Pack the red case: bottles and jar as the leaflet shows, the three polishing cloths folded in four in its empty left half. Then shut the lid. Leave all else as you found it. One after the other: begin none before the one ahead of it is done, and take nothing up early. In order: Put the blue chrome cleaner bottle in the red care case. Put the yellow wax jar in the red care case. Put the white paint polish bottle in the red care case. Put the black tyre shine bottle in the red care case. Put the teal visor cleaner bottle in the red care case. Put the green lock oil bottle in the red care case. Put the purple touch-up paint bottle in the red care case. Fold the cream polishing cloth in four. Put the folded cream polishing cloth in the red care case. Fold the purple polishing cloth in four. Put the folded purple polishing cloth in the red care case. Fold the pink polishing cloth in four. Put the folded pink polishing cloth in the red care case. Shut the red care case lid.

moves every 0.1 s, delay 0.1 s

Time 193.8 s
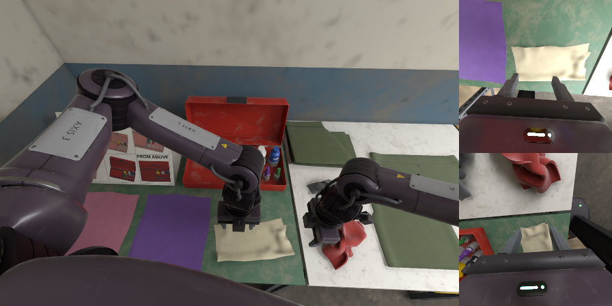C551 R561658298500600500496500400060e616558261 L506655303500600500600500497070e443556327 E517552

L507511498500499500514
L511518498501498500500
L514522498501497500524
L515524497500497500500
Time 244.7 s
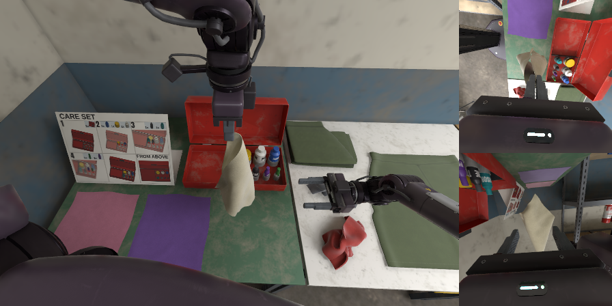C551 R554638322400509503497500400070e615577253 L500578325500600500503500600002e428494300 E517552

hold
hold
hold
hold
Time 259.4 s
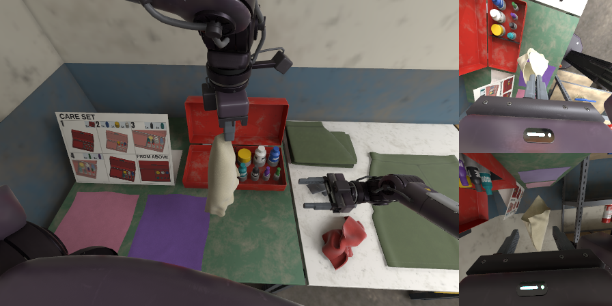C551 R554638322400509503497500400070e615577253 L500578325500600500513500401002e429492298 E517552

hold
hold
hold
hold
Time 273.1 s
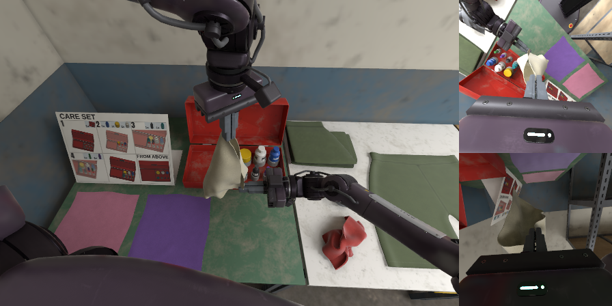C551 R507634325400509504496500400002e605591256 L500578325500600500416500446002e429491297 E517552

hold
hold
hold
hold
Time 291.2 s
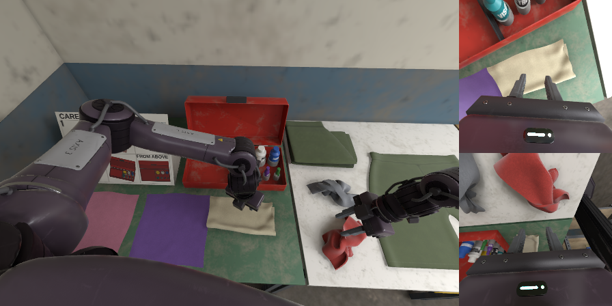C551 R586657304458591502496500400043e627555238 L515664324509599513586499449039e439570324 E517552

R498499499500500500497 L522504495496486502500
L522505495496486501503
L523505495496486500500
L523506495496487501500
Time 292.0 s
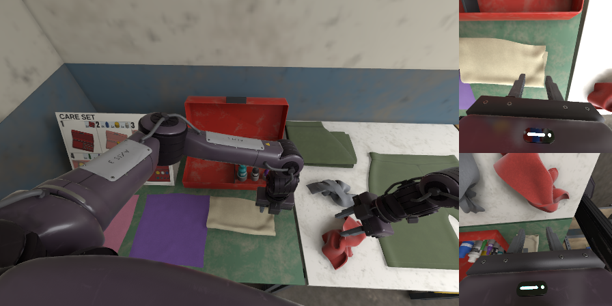C551 R586657304458591502496500400044e626555239 L535669321500600502599500489042e466575321 E517552

L505501498499496500500
L500500499
L499499499500500500497
hold
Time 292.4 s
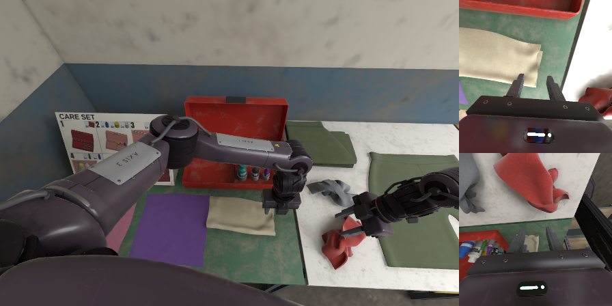C551 R585657304458591502496500400044e626555239 L539670320500600500600500497047e470576319 E517552

hold
L498499500500500499507
hold
L498499499500500500500
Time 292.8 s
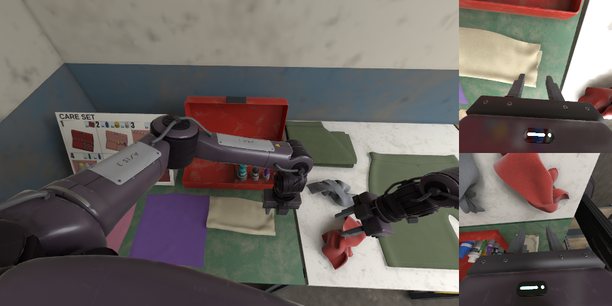C551 R585657304458591502496500400044e626555239 L539670320500600500600500497044e470576319 E517552

hold
hold
hold
L498507500500500500503
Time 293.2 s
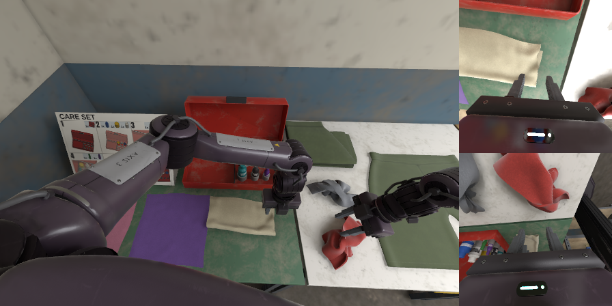C551 R585657304458591502496500400044e626555239 L539670320500600500600500497044e470576319 E517552

L498515499500500501495
L497524499501500502500
L497529499501500502491
L497525499500501502500
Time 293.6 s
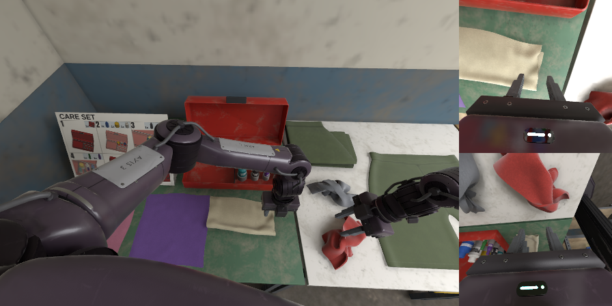C551 R586657304458591502496500400044e627555239 L539677320498600500600502497047e472578317 E517552

L497518499500501502500
L497511499
L498507499
L499504500
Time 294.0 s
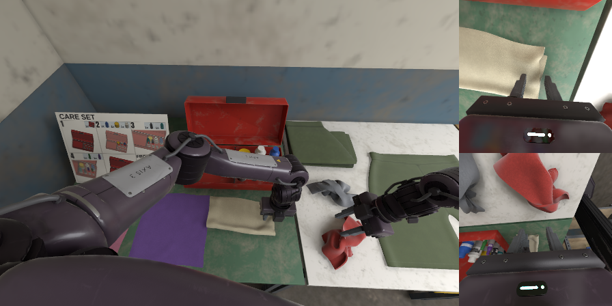C551 R585657304458591502496500400044e626555239 L538686320495600500600505496038e476582314 E517552

L499503499
L499502499
L499501499
L498502499
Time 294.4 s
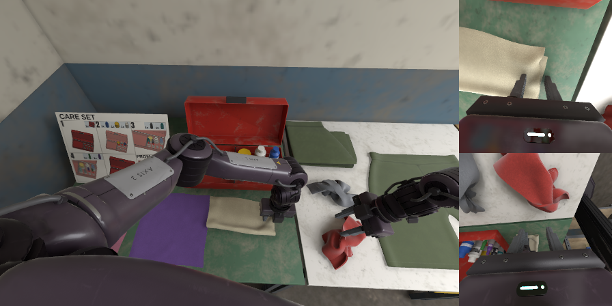C551 R585657304458591502496500400044e626555239 L538687320495600500600505496038e476583313 E517552

hold
hold
L498502499500500500494
hold
hold
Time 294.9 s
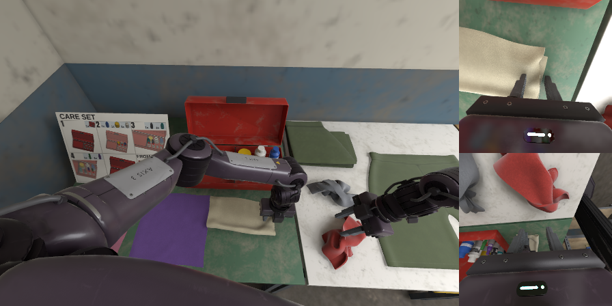C551 R586657304458591502496500400044e627555239 L538687320496600500600504496038e476583313 E517552

L498501499
L499501499500500500493
hold
hold
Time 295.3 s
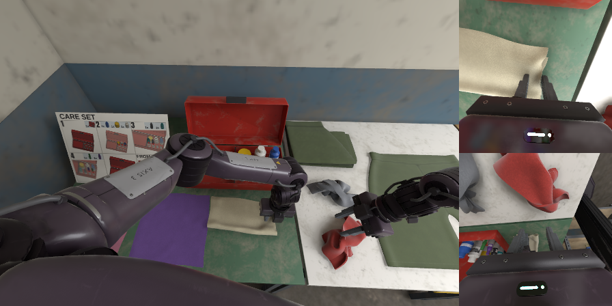C551 R586657304458591502496500400044e626555239 L538687320495600500600505496026e476583313 E517552

hold
L498502499500500499494
hold
L498502499500499500497
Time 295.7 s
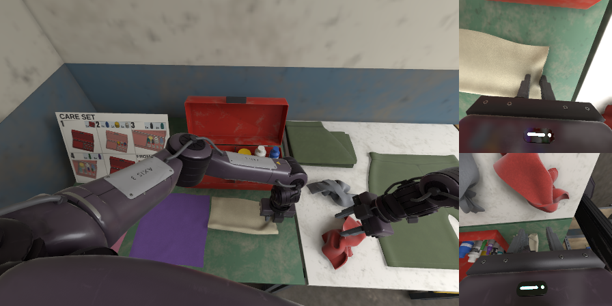C551 R586657304458591502496500400044e626555239 L538687320496600500600504496020e476583313 E517552

hold
L499502499500500500495
hold
hold
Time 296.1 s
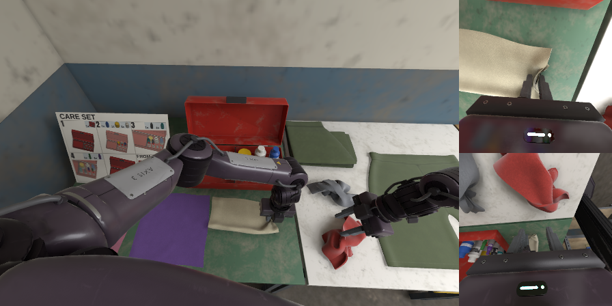C551 R586657304458591502496500400044e627555239 L538687320495600501600505496013e477583313 E517552

hold
L499502499500500499495
hold
hold
hold
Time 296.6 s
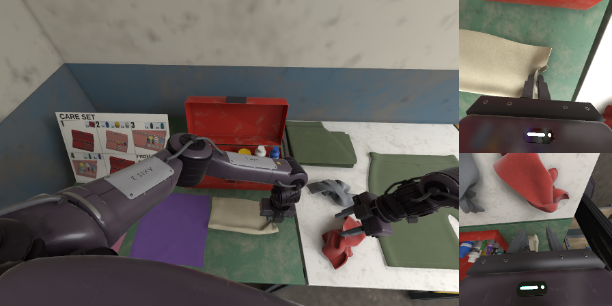C551 R586657304458591502496500400044e627555239 L538687320495600501600505496008e476583313 E517552

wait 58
L501499500499500498500
L504496501499500497500
L508494504500500497500
R499499499 L511493505500500497495
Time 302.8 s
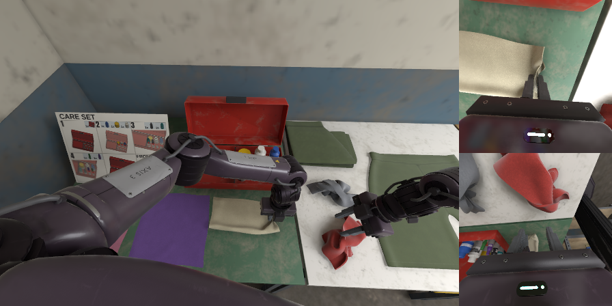C551 R585657304458591502496500400044e626555239 L540686321498600500600502496007e476583313 E517552

L511491505
L507490505
L500487503
L493485501
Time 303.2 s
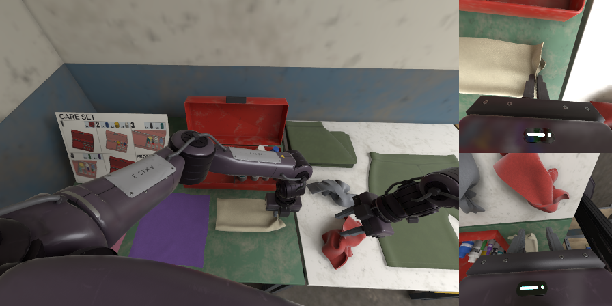C551 R585657304458591502496500400044e626555239 L544683323500600500600500496003e478581313 E517552

L488484501
L486484501
L487484500
L488484500
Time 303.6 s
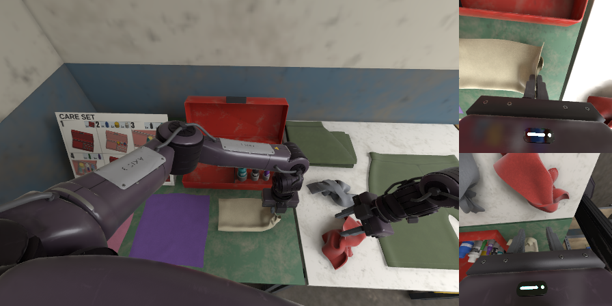C551 R585657304458591502496500400044e626555239 L540677324500600500600500496003e472578317 E517552

L489487499
L492491499
L495495500
hold
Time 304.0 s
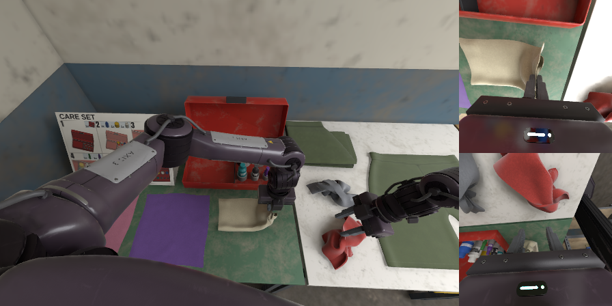C551 R586657304458591502496500400044e626555239 L536671324500600500600500496003e467576320 E517552

L499499499
hold
hold
hold
L495497499
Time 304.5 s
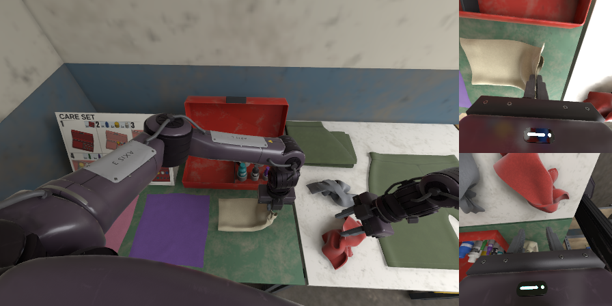C551 R586657304458591502496500400044e626555239 L536671324500600500600500496003e467575320 E517552

L491494499
L487490500
L484488500e487488507
L481487500e485482509
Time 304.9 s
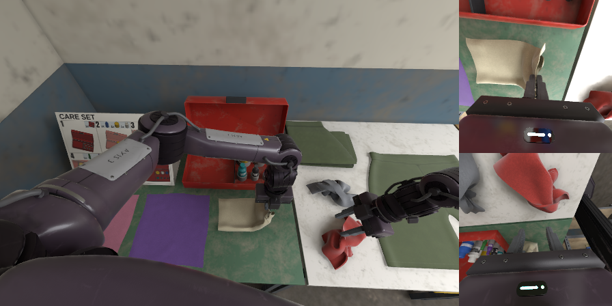C551 R586657304458591502496500400044e626555239 L533668324500600500600500496003e463574321 E517552

L478486500e481486508
L474488500e478490506
L472492500e478485506
L470499499e477489504
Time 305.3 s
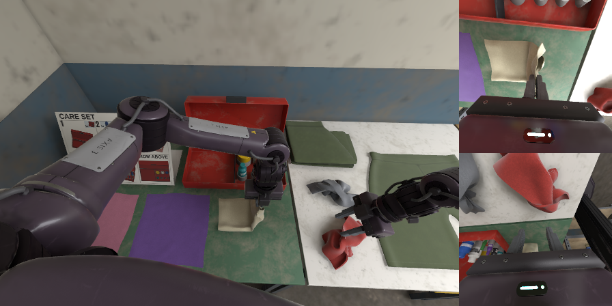C551 R586657304458591502496500400044e626554238 L525663324500600500600500496003e454568325 E517552

L468505499e475495502
L468512500e475503499
L471516500e477505498
L474520499
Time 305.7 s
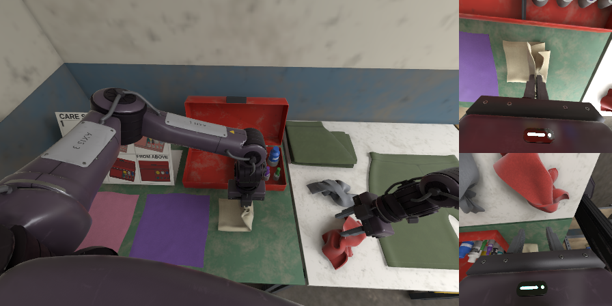C551 R586657304458591502496500400044e627555239 L512664325500600500600500496003e443565326 E517552

L477521500e483512495
L481521500e486514494
L485521500
L488520500
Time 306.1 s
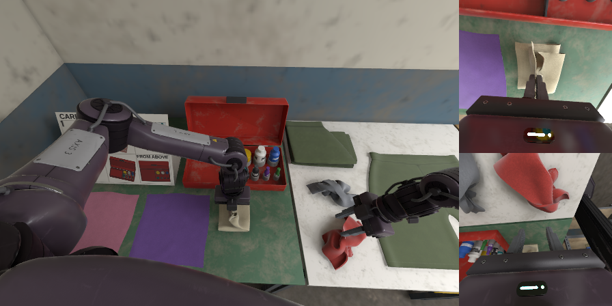C551 R586657304458591502496500400044e627555239 L501674325500600500600500496003e436570324 E517552

L490517500
L492512500
L495508499
L497504499
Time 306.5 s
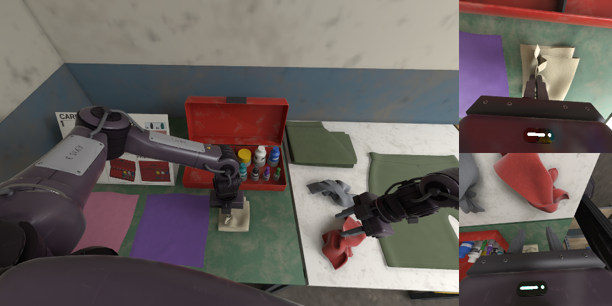C551 R586657304458591502496500400044e627555239 L497682325500600500600500496003e434573322 E517552

hold
hold
L498500500500500499514
L496501500500500499517
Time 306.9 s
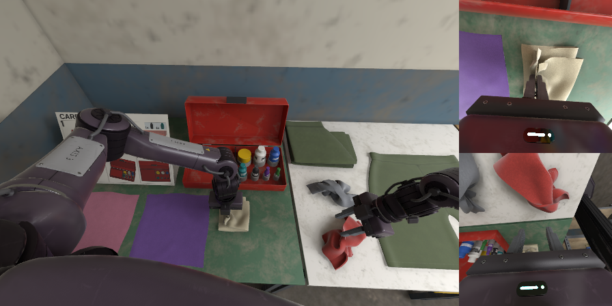C551 R586657304458591502496500400044e627555239 L496683325500600500600500496003e434574322 E517552

L495501499
L496500499500500500521
L496500499
L495500499
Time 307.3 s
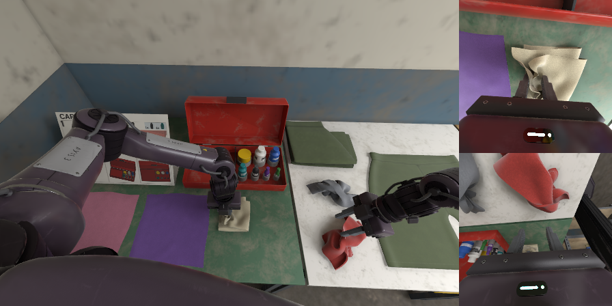C551 R586657304458591502496500400044e627555239 L495684325501600500600499496026e432574322 E517552

L494500499
L492500500500500500503
L488500500
L486500500
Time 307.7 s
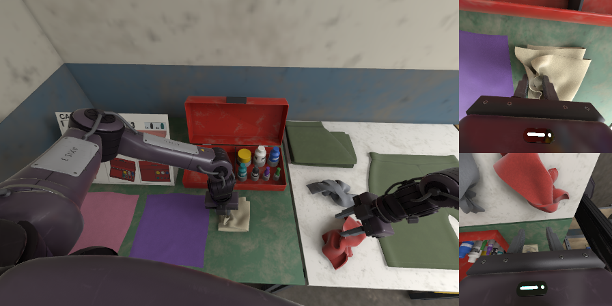C551 R586657304458591502496500400044e627555239 L493684325500600500600500496029e430574322 E517552

L487501500
L490500499501500500504
L493496499
L496491500500500500505
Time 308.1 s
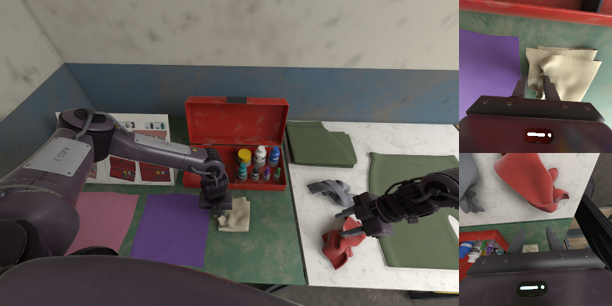C551 R586657304458591502496500400044e627555239 L488684325500600500600500496033e426573321 E517552

L498486500
L500483499500500500507
L504482499
L507483499500500500503
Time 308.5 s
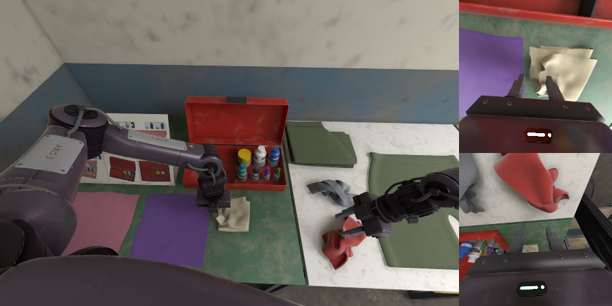C551 R586657304458591502496500400044e627555239 L487679325500600500600500496045e424570321 E517552

L507486499
L505490499
L503495500
L500498499
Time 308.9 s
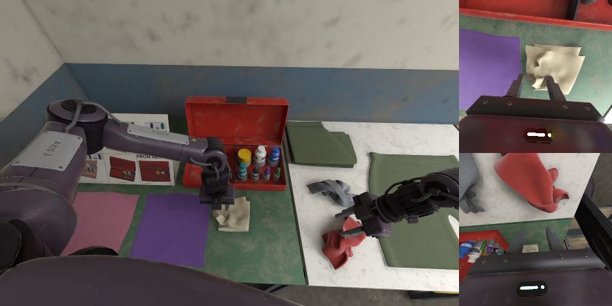C551 R586657304458591502496500400044e627555239 L490673325500600500600500496048e425568322 E517552

hold
hold
hold
L500505501500500499500
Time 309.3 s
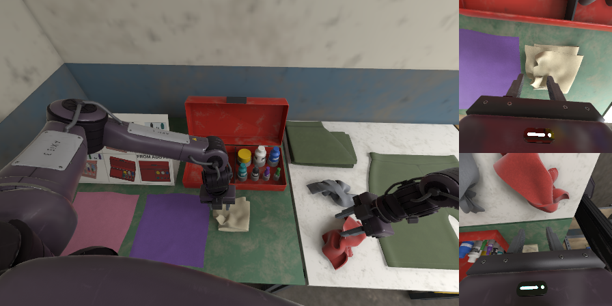C551 R586657304458591502496500400044e627555239 L490673325500600500600500496048e425568322 E517552

L501512502500500498500
L502518503500500497500e505506500
L503521503500500497500
L503519503500500497500
